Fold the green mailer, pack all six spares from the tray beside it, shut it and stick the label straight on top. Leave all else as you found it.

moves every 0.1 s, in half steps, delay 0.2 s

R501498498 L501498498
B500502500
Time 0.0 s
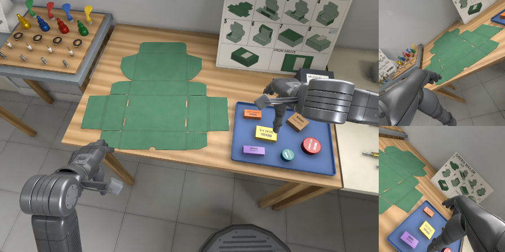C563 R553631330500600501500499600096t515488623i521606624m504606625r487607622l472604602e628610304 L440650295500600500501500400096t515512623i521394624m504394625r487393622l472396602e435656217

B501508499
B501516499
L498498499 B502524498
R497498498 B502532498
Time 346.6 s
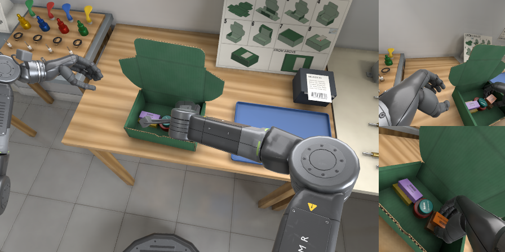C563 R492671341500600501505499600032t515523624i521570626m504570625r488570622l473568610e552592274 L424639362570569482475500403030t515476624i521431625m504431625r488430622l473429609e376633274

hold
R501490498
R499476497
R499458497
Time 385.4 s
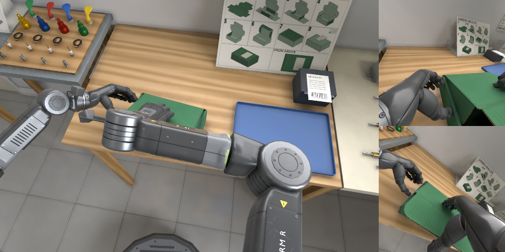C563 R471645323498600493531508595096t515488623i521605624m504606625r488607622l472605602e539604279 L446662352569570480474498403060t514491625i522416625m504416626r487416622l473413609e366629271

R507484512467500510500i500497501m500498501
R507486514467500510500i500497501
R511492519470500509500 Li498499500
R513500528471500508500i500503499
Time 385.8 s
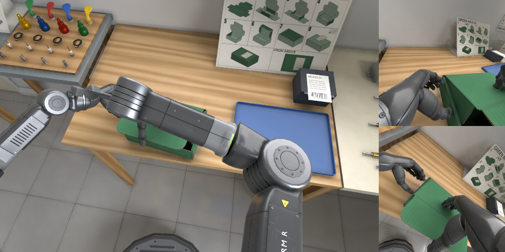C563 R471642324491595471530530590096t515488623i521603625m504605625r488607622l472605602e537603280 L446662352569570480474498403060t514491625i521416626m504416626r487416622l473413609e366629271

R514510530482500505500m499501500 Lt502499499
R514516530494500501500i500504499m499502500 Li499499499
R510518518511500498500m499503500
R503514502520500494500m500503500
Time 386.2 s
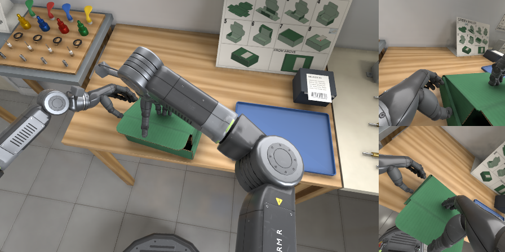C563 R473642329487589456528546585096t515488623i522605624m504603626r488607622l472605602e533603280 L447662352569570480474498404060t514491624i521416626m504416626r487416622l473413609e366629271

R499512490529500492500m500503500 L507508493498502503500
R499508487529500492500
R499508490529500492500 Lt502500501i501500501
R498508492529500492500m500499499 Li501501501
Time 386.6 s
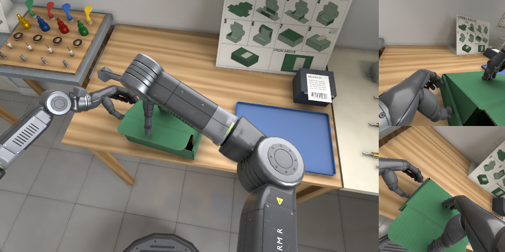C563 R474645330491595469530532590096t515488623i522606624m504607626r488607622l472605602e537605279 L447663352568570479473497404060t515490624i520415625m504416626r487416622l473413609e367630271

R499510494530500491500e511500498
R500512496530500491500
R503512499527500491500 Lt501501500
R503514502523500494500 Li501502500
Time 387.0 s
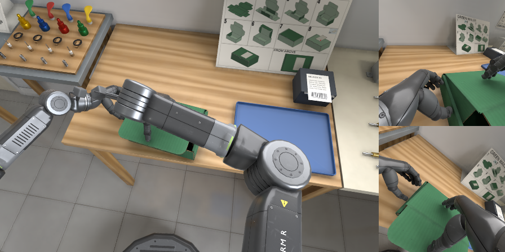C563 R473647330497599488531512594096t515486622i522606624m504606625r488607622l472605602e539605279 L447663352568571479473497404059t515490624i520415626m504416626r487416622l473413609e366630271

R505512503520500494500t500504501
R505508503515500495500t500505501 Lt501501500
R503504502511500498500
Rt500504501 Lt500501500i501502499
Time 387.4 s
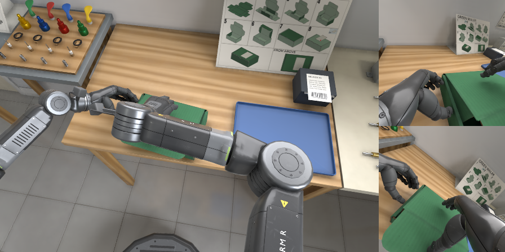C563 R474650331502600503531496595096t515486622i522606624m504606625r488607622l472605602e540607278 L447663352568571479473497404060t516490624i521415626m504416626r487416622l473413609e366630271

Rt501504501
Rt501505501
R503500499t501504501 Lt500501500
hold
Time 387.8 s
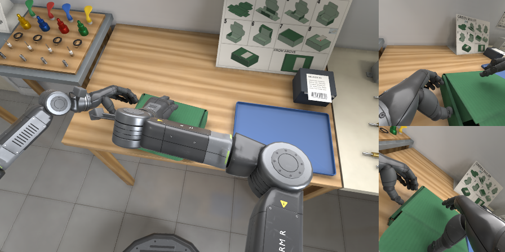C563 R474650331502600506531493595096t515490623i522606624m504606625r488607622l472605602e540607278 L447663351568571479473497404059t516491624i521416625m504416626r487416622l473413609e366630271

Li500500501
hold
hold
hold
Lt499500500
Li500499500
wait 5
Li501499500
hold
hold
hold
hold
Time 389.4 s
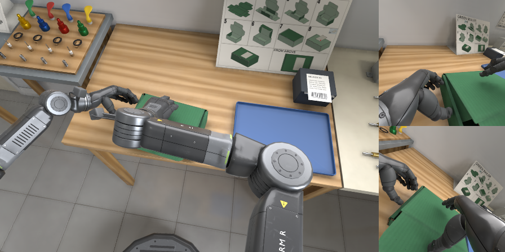C563 R474650331502600506531493595096t515490623i522606624m504606625r488607622l472605602e540607278 L447663351568571479473497404060t515491624i521416626m504416626r487416622l473413609e366630271

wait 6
Li500499499
hold
hold
hold
hold
Li500500501
hold
hold
hold
hold
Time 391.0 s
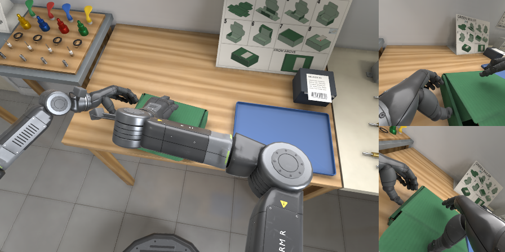C563 R474650331503600506531493595096t515490623i522606624m504606625r488607622l472605602e540607278 L447663351568571479473497404060t515491624i521415625m504416626r487416622l473413609e366630271

Li501500500
hold
hold
hold
Li500501500
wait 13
Li501501500
hold
hold
hold
hold
hold
Li500502500
hold
hold
hold
hold
hold
hold
hold
hold
hold
hold
hold
hold
Li500501501
hold
hold
Li500501500
hold
hold
Li501501499
hold
Li501500499
hold
hold
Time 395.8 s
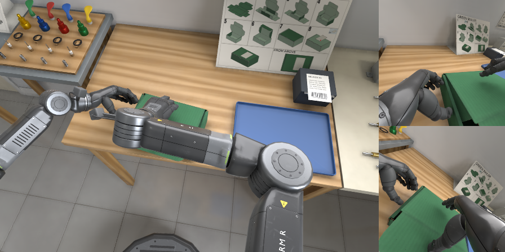C563 R474650331503600506531493595096t515490623i522606624m504606625r488607622l472605602e540607278 L447663351568571479473497404060t515491624i521416625m504416626r487416622l473413609e366630271

hold
hold
Li500500501
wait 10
Li501499500
hold
hold
Li500499499
hold
hold
hold
hold
hold
Li501500501
hold
hold
hold
hold
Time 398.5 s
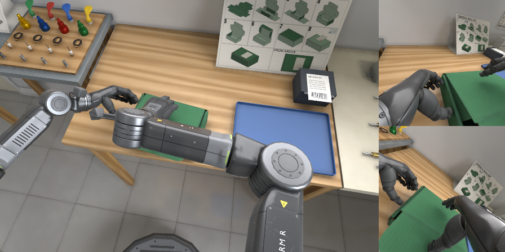C563 R474650331503600506531493595096t515490623i522606624m504606625r488607622l472605602e540607278 L447663351568571479473497404060t514491624i521415625m504416626r487416622l473413609e366630271

hold
hold
hold
Li500499500
hold
hold
hold
hold
hold
Li500500499
hold
hold
Li500500501
Lt501499500
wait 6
Li501500500
hold
hold
hold
hold
Li500500499
L503496499t500503500i500498499m500497500r500497500l500498500
R499498497499500502500 L501496503502500501500t500509500i500491500m500491500r500491500l500493498
R493498496498500503500 L500496507503498502500t500517500i500486501m500486500r500487500l500489496
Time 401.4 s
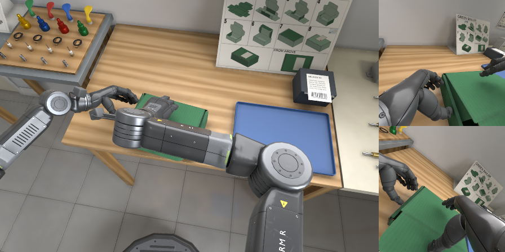C563 R474650331503600506531493595096t515490623i522606624m504606625r488607622l472605602e540607278 L447663352568571479473497404060t515491624i521415625m504415626r487415622l473412609e366630271

R488500492498500506500 L497494512506494506500t500519499i500484500m500484500r500484500l500488495
R486500489499502509500 L496492517509494508500t500513498i500489499m500486500r500490500l500492496
R485500486499502509500t501501500 L495492523509502508500i500494498r500492500l499493496
R485502486500502512500 L498498525510510507500
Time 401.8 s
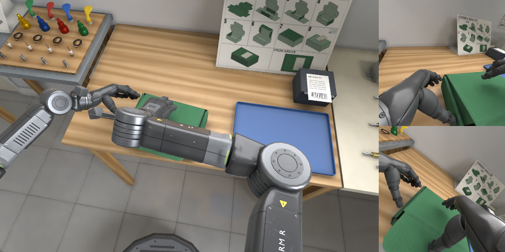C563 R472650331499600505531496595096t515492623i522606624m504606625r488607622l472605602e539608278 L447663354566573483475499403096t515511623i521396625m504397626r487397622l473400605e367629272

R484502487500502512500 L502502527508514505500
R484502487500500512500 L504504527508516505500
R483502486499500509500 L505504522508518505500t500499500
R484504487499500509500 L506504513508518505500
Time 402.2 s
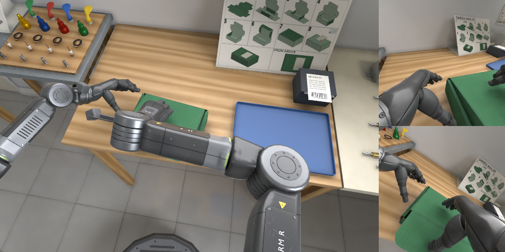C563 R468651328492600505532498595096t516492623i522606624m504606625r488607622l472605602e539610278 L446663360562577482467504406096t515513623i521398626m504393626r487393622l473398604e373628276

R483504486498500511500 L509506508508518505500
R483504486498500511500 L512506503508518503500
R485502483502500508500e498504499 L519506500508518503500
R484500480506500506500 L520506499509518504500
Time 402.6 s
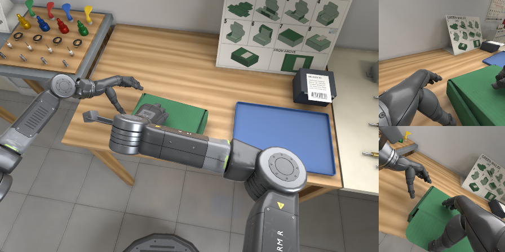C563 R464652326485599503533502595096t516492623i522606624m504606625r488607622l472605602e539612277 L448665362557579479456508411096t515512623i521398626m504393626r487393622l473398603e380627279

R484502480509500504500 L524506496509518504500
R488504482511500502500t500499500m501499501 L523506494509516504500
R493508488512500500500t499497500 L524504489509514501500
R497510493513500499500t499496500 L519502486508512503500
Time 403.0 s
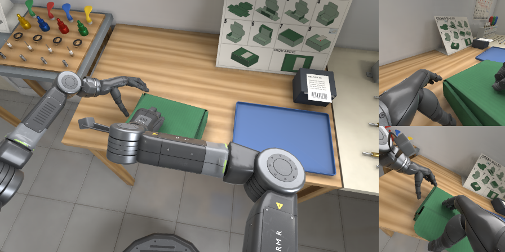C563 R461652323482598509533497595096t516492623i522606624m504609624r488607622l472605602e539613277 L452667362553582477445512417096t515512623i521398626m504393626r487393622l473398603e387626281

R501510498509500497500m500496501 L514500485504508500500
R502506501507500497500m500496501 L509498487502504501500
R501502503m500496501 L503500492500502500500
hold
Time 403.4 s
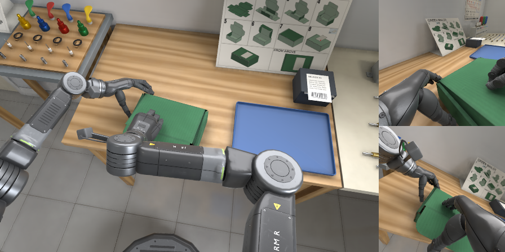C563 R461654323484597516533490594096t515488623i522606624m504607625r488607622l472605602e538615277 L455667359551583477440515421096t515512623i521398626m504393626r487393622l472398603e387627280

Li500496498
Li500495498
Li500494498
Li500494498
Li500497499
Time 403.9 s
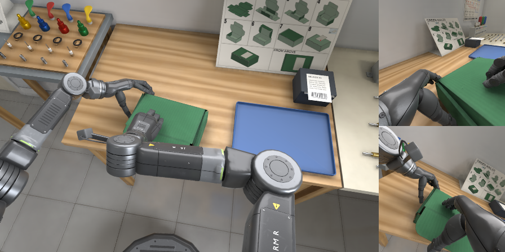C563 R461654324484597516533489594096t515488623i522606624m504606625r488607622l472605602e538615277 L455668359550583476440514422096t515512623i521397625m504393626r487393622l472397603e387627280

hold
Li500501500
hold
Rm500499500
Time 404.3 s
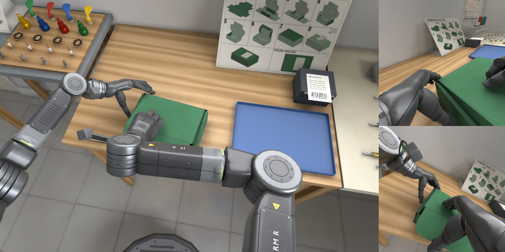C563 R461654324484597516533490594096t515488623i522606624m504606625r488607622l472605602e538615277 L455668359550583476439514422096t515512623i521394624m504393626r487393622l472397603e387627280

hold
hold
hold
hold
hold
hold
Rm500500501
hold
hold
hold
hold
Rm500499500
hold
hold
Rm500499500
hold
hold
Rm500499500
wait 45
Rm500498500
hold
hold
hold
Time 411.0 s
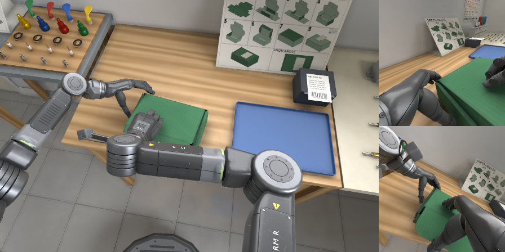C563 R461654324484597516533490594096t515488623i522606624m504606625r488607622l472605602e538615277 L455668359550583476439514422096t515512623i521394624m504393626r487393622l472396603e387627280

hold
hold
hold
hold
hold
hold
Rm500499501
hold
hold
hold
hold
hold
hold
hold
hold
hold
hold
Rm500499500
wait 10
R503500502 L499496494
R505500508 L498498492
R505502510503500499500 L498498492
R504500512m499499500 L498498492
R504500512506500499500
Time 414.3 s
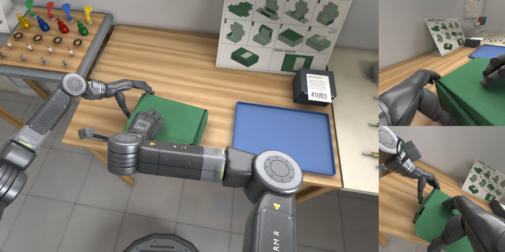C563 R462654325484597516532489594096t515486622i522606624m504606625r488607622l472605602e539615277 L454668358550583476439514422096t515512623i521394624m504393626r487393622l472396603e386628280

R503498509508500498500t500503501
R505496508511500498500t500505502m500501500 Li500502501
R505496508512500496500t500507502
R505496510515500495500
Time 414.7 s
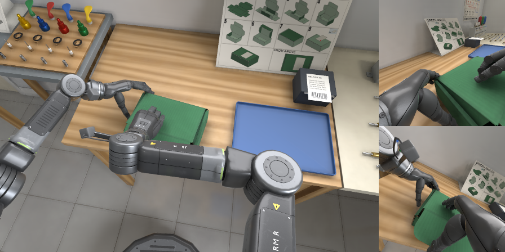C563 R462654327485597521532485594096t515483621i522606624m503605625r488607622l472605602e539615277 L454668358550583476440514422096t515512623i521392623m504393626r487393622l472396603e385628279

R506496513516500494500t500511504 Li501505501
R506496513515500495500t500513505 Li501506502
R506498513t501514505e501494503
R507498512508500498500t502515505 Li501507503
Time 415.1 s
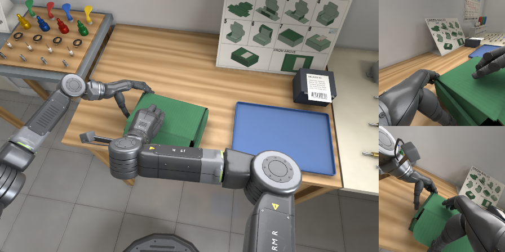C563 R463654329489595529531476592096t514482621i522606624m503606625r488607622l472605602e538615277 L454668358550583476440514421096t515512623i520391622m504393626r487393622l472396603e385628280

R506498513508502498500t502515505 Li502508503
R505496510t502515504 Li502511503
Rt502515504 Li502512503
Li502513503
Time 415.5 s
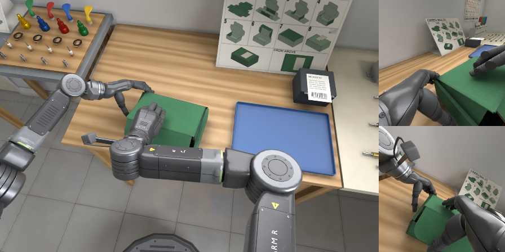C563 R463655331490594532531472591096t514486622i522606624m503606625r488607622l472605602e538614277 L454667358551583477440514421096t515512623i520392623m504393626r487393622l472396603e385628280

Rt502513504 Li501515504
Rt502510503 Li501516505
Rt502507502m501500500
Rt502504501 Li502512503
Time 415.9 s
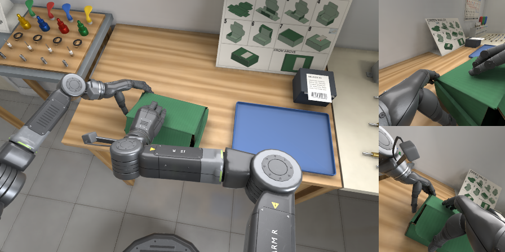C563 R464654331490594533531472591096t514490623i522606624m504607625r488607622l472605602e539614277 L454667359551583477440514421096t515512623i520398625m504393626r487393622l472396603e385628280

Rt503502501m500499500 Li502510502
Rt503500500
Rt503498500
Rt503497499
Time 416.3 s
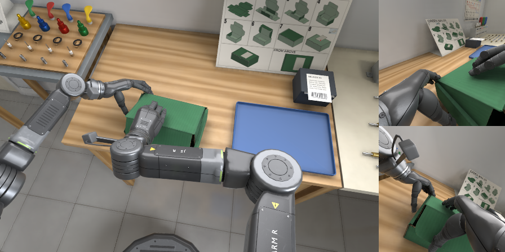C563 R464654331490594533531472591096t514487621i522606624m504606625r488607622l472605602e539614277 L454667359551583477440515421096t515512623i521401626m504393626r487393622l472396603e385628280

Rt503498500 Li501508502
hold
hold
Li500507501
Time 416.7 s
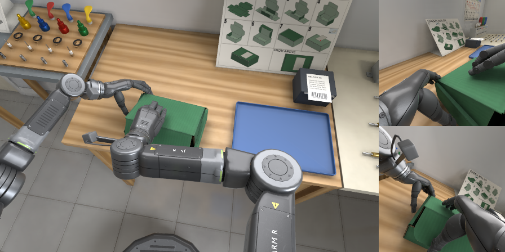C563 R464654332490594533531472591096t515481619i522606624m504606625r488607622l472605602e539614277 L454667359551583477440515421096t515512623i522401626m504393626r487393622l472396603e385628280

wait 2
Rt501503501 Li500508502
Li500509502
Li500508502
Rt501505502 L502502494i500506501
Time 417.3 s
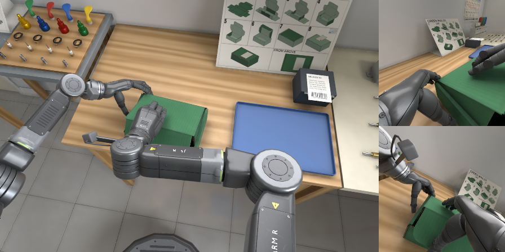C563 R464654332490594533531472591096t515480618i522606624m504606625r488607622l472605602e539614277 L454667358551583477440515421096t515512623i521402626m504393626r487393622l472396603e385628280

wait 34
Rt502504502 Li500506501
hold
Li500505501
hold
hold
hold
Li500506501
hold
hold
hold
hold
Li501505501
hold
hold
hold
hold
hold
hold
hold
hold
hold
hold
Rt501505503
hold
hold
hold
R501498503
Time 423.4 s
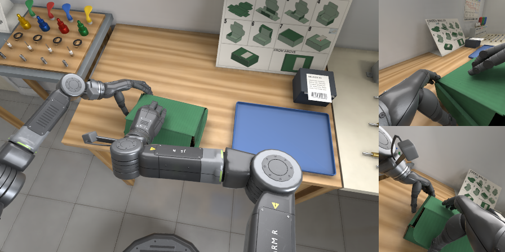C563 R464654331490594533531472591096t514480618i522606624m504606625r488607622l472605602e539614277 L454667358551583477440515421096t515512623i521403626m504393626r487393622l472396603e385628280

R503498507503500499500
R504496512t501505502
R505494518504500500500
R506494520506500499500
R508496522506500499500
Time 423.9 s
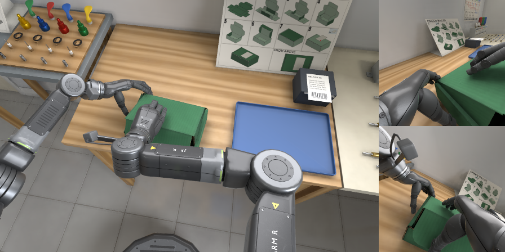C563 R464654333490594533530471591096t514478617i522606624m504606625r488607622l472605602e539614277 L454667358551583477440515421096t515512623i521403626m504393626r487393622l472396603e385628280

R508496522506500499500
R509494523
R509494520506500499500
R507494519
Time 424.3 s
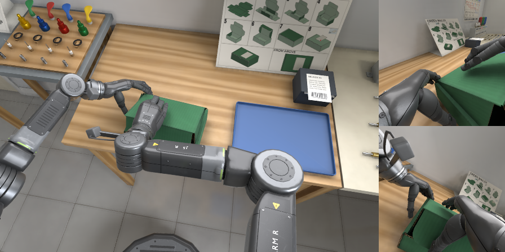C563 R465654337491593536530468590096t515479619i522606624m504606625r488607622l472605602e539614277 L454667358551583477440515421096t515512623i521403626m504393626r487393622l472396603e385628280

R506496513t500504502
R505496510t500504502
hold
R502496504t500504502 Li500506501
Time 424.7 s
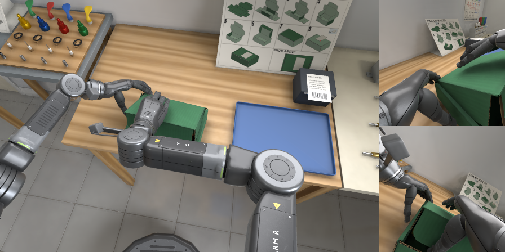C563 R466654340491592537529467590096t515482620i522606624m504606625r488607622l472605602e539614277 L454667358551583477440515421096t515512623i521403626m504393626r487393622l472396603e385628280

Rt500504502
Rt500505502
Rt500508502
Rt500508502
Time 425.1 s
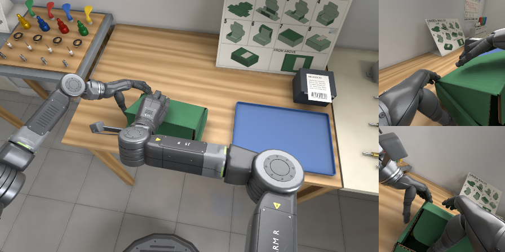C563 R466654341491592537529467590096t515483621i522606624m504606625r488607622l472605602e539614277 L454667358551583477440515421096t515512623i521403626m504393626r487393622l472396603e385628280

Rt501508502
Rt501507502
Rt501508502
Rt501508503
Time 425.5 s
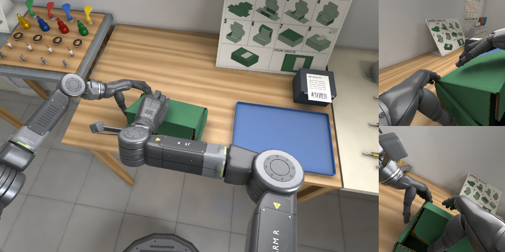C563 R466654341491592537529467590096t515488622i522606624m504606625r488607622l472605602e539614277 L454667358551583477440515421096t515512623i521403626m504393626r487393622l472396603e385628280

Rt501509503
hold
hold
Rt502506501
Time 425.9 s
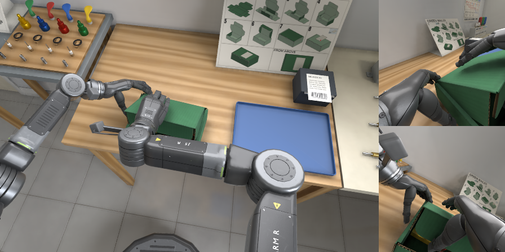C563 R466654341491592537529467590096t515492624i522606624m504606625r488607622l472605602e539614277 L454667358551583477440515421096t515512623i521403626m504393626r487393622l472396603e385628280

Rt502505501
Rt502504501
Rt502503501
Rt502502500
Rt502502500
Rt502501500
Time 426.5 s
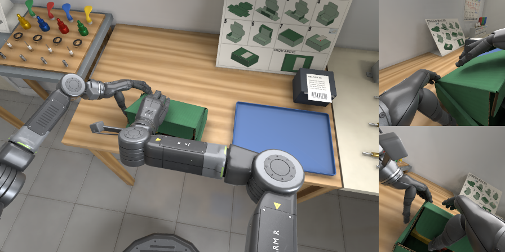C563 R466654341491592537529467590096t515493624i522606624m504606625r488607622l472605602e539614277 L454667358551583477440515421096t515512623i521403626m504393626r487393622l472396603e385628280

R501496498
hold
hold
hold
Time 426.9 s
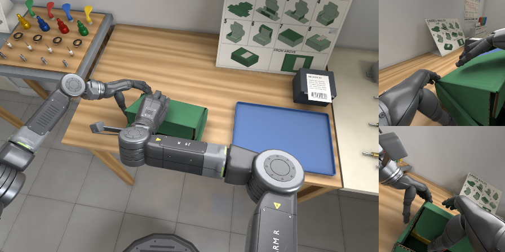C563 R467654341491592537529467590096t516491623i522606624m504606625r488607622l472605602e540614277 L454667358551583477440515421096t515512623i521403626m504393626r487393622l472396603e385628280

Rt502502500
Rt502501499
hold
Rt501502500
Rt502502501
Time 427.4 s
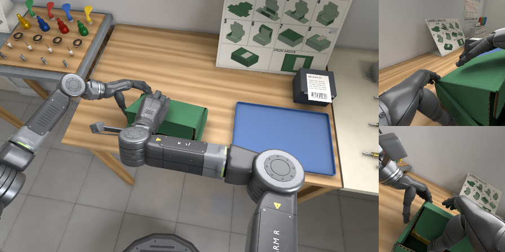C563 R467654341491592537529467590096t516491623i522606624m504606625r488607622l472605602e540614277 L454667358551583477440515421096t515512623i521403626m504393626r487393622l472396603e385628280

Rt500503501
hold
hold
hold
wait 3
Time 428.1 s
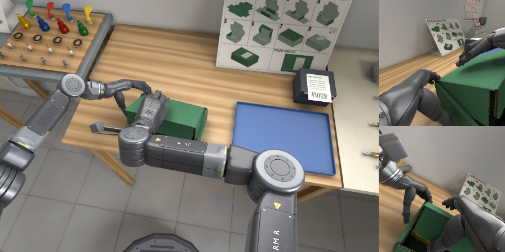C563 R467654341491592537529467590096t516490622i522606624m504606625r488607622l472605602e540614277 L454667358551583477440515421096t515512623i521403626m504393626r487393622l472396603e385628280

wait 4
Rt500503501
hold
Rm500486501r500492501l500491505
Ri500488503m500484501r499484503l498488506
Ri501484504m499485501r498484503l496486506
Ri501484503m499487500r499484501l497486505
Ri500484501m500488500r500484500l499487503
Ri499484501m500487500r500484499 Li501505501
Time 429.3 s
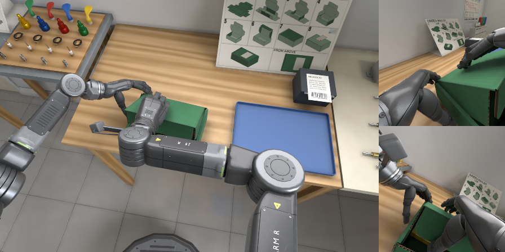C563 R467653341491592537529467590087t516490623i522593628m503590626r486591625l469591609e540614277 L454667358551583477440515421096t515512623i521403626m504393626r487393622l472396603e385628280

Ri499485499m500487499r500484499
Ri499484499m500487499r500484498l502495500 Li500499500
Ri499484498m500487498r500484497l502494500 Li500489498
Ri499484497m500489499r501485497 Li500488498
